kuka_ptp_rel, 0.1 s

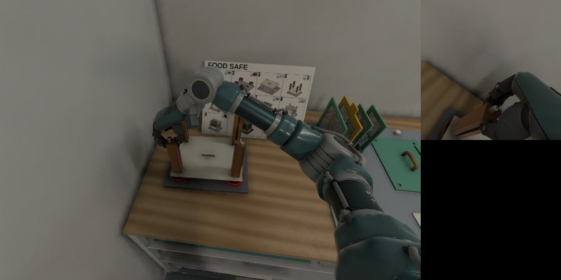R joints 61 27 -58 95 79 -74 -19, 526 50 199, -3 2 -100, 23 97 1, 18, tips 14 30 124, 23 63 125, 6 63 125, -10 43 56, -22 42 51. Torso joints 787. Base. Head -8 49. Camera 132 -14 655, 65 -9 -76, -14 -99 0

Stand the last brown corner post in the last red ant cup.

PTP_REL {A1 -0.16, A2 0.06, A3 -0.01, A4 0.08, A5 -0.35, A6 0.27, A7 0.44}
GRIP(3.1)
